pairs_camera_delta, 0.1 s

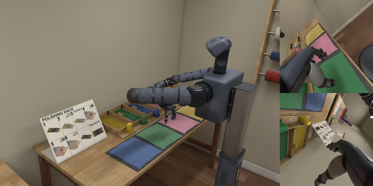R 69 -20 1954, -86 11 50, -40 48 -78, 96, tips 15 -12 123, 21 106 124, 4 106 125, -13 107 122, -28 104 102. L 213 195 1796, -3 93 37, -69 25 -68, 67, tips 15 -6 124, 24 -88 126, 6 -87 125, -10 -40 66, -21 -39 59. Base. Camera 1009, 4 -93 -38

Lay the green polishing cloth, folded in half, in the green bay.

R: position x=-7 y=+42 z=+4 rotation rx=-12.6 ry=+10.8 rz=-9.1 thumb thumb_x=+0 thumb_y=+0 thumb_z=+0 middle middle_x=+0 middle_y=+0 middle_z=+0 ring ring_x=+0 ring_y=+0 ring_z=+0 little little_x=+0 little_y=+0 little_z=+0 | L: position x=+0 y=+0 z=+0 grip=+1 thumb thumb_x=+0 thumb_y=+1 thumb_z=+0 index index_x=+0 index_y=+0 index_z=+0 middle middle_x=+0 middle_y=+0 middle_z=+0 ring ring_x=+0 ring_y=+0 ring_z=+0 little little_x=+0 little_y=+0 little_z=-1 | base forward=+0 left=+0 turn_left=+0.0
